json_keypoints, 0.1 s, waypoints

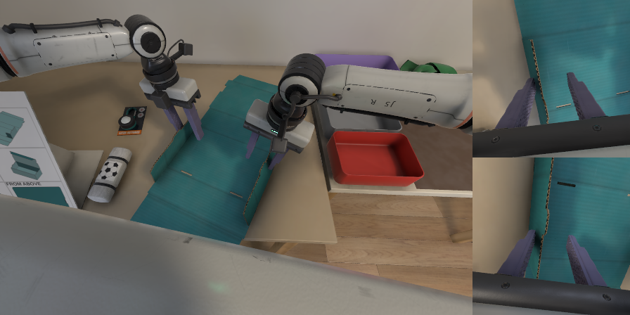R 436 12 72, 4 16 -99, 22 96 16, 54. L 482 221 71, -4 -16 -99, -22 -96 16, 55. Base. Head 12 58. Camera 137 14 542, 52 11 -85, 21 -98 0
{"right": {"points": [430.9, -6.9, 190.5, 427.4, -23.7, 66.1, 443.8, 47.5, 78.0]}, "left": {"points": [486.3, 239.5, 189.9, 473.7, 184.7, 77.5, 490.1, 256.5, 65.4]}, "base": [0.0, 0.0, 0.000], "head": [0.208, 1.012]}

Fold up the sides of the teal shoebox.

{"right": {"points": [432.4, -0.9, 187.5, 430.2, -12.9, 62.6, 446.4, 57.4, 77.3]}, "left": {"points": [485.0, 232.5, 186.2, 471.1, 174.6, 75.6, 487.3, 245.7, 61.3]}, "base": [0.7, -0.1, 0.000], "head": [0.215, 1.009]}
